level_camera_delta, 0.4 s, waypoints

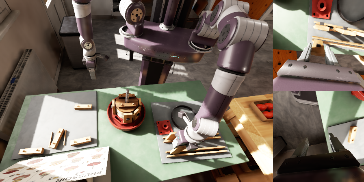R -217 628 603, 0 100 0, 11 0 -99, 70. L 256 613 170, 0 100 0, 100 0 8, 45. Base. Camera 760, 7 80 60, 100 -9 0

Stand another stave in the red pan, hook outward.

R500500500500500500500 L380431544500482500490 B500500500
